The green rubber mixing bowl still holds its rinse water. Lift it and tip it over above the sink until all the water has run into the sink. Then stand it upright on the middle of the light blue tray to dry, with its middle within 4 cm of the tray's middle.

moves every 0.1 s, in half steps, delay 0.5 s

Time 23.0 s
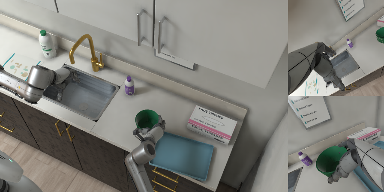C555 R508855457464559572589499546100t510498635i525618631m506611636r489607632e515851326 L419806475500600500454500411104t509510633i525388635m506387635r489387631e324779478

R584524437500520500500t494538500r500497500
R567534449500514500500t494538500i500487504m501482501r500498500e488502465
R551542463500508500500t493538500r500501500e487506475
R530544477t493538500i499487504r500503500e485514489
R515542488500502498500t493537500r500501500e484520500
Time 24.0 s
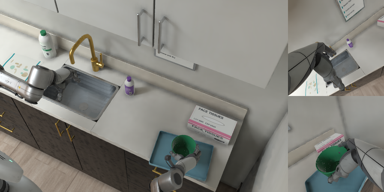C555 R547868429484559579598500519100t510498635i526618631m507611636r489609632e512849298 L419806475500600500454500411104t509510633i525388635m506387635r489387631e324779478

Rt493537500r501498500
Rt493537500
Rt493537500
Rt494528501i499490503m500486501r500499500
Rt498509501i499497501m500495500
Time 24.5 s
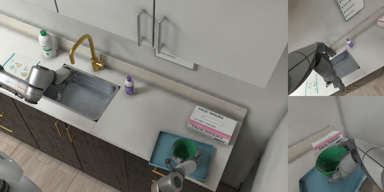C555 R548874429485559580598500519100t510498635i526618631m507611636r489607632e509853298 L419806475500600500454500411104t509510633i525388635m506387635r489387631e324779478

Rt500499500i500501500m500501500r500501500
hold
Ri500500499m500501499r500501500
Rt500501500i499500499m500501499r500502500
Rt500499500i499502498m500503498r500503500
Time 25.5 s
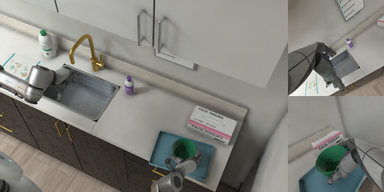C555 R548874429485559579598500519104t510495634i526620629m507613635r489609632e509853299 L419807475500600500454500411104t509510633i525388635m506387635r489387631e324779478

R500486482t500495495m500510492r500512491
R503476466t500495495m500510491r500511490
R505466449m500509492r500508493
R510452437t500497497r500507493
R511442429e516432434
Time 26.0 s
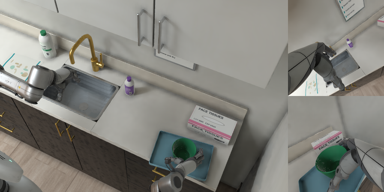C555 R548874429485559579598500518104t506467621i525637617m506629625r489626623e508853298 L419807475500600500454500411104t509510633i525388635m506387635r489387631e324779478

R511436429e515422432
R509434431e512422435
R506440439e507430445
R505446449
R505460465
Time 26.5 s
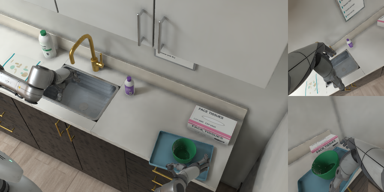C555 R550866417485559580598500518104t506461615i525642612m507642613r489642610e510846288 L419806475500600500454500411104t509510633i525388635m506387635r489387631e324779478

R502474478
hold
R498494496
hold
hold
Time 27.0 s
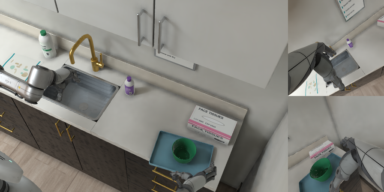C555 R553851401485559579598500518104t506461615i525642612m507643613r489643608e512827272 L419806475500600500454500411104t509510633i525388635m506387635r489387631e324779478

hold
hold
R496498500
hold
hold
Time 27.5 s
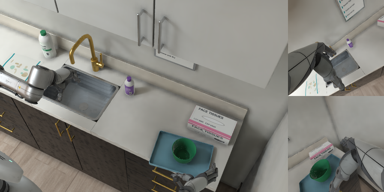C555 R553849400485559580598500518104t506461615i525642612m507643613r489643608e511824269 L419807475500600500454500411104t509510633i525388635m506387635r489387631e324779478

R496496498
hold
hold
hold
hold
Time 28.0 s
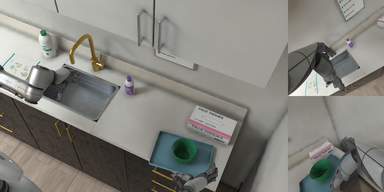C555 R553849400485559579598500518104t506461615i525642612m507643613r489643608e511824269 L419806475500600500454500411104t509510633i525388635m506387635r489387631e324779478

hold
hold
hold
hold
hold
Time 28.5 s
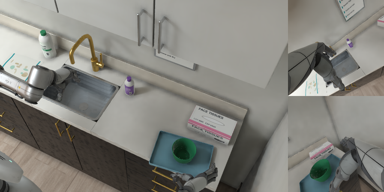C555 R553849400485559580598500518104t506461615i525642612m507643613r489643608e511824269 L419806475500600500454500411104t509510633i525388635m506387635r489387631e324779478

hold
hold
hold
hold
hold
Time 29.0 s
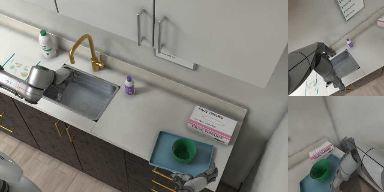C555 R553849400485559580598500519104t506461615i525642612m507643613r489643608e511824269 L419806475500600500454500411104t509510633i525388635m506387635r489387631e324779478

hold
hold
hold
hold
hold
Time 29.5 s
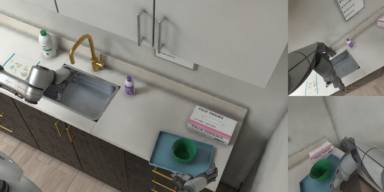C555 R553849400485559580598500519104t506461615i525642612m507643613r489643608e511824269 L419806475500600500454500411104t509510633i525388635m506387635r489387631e324779478

done
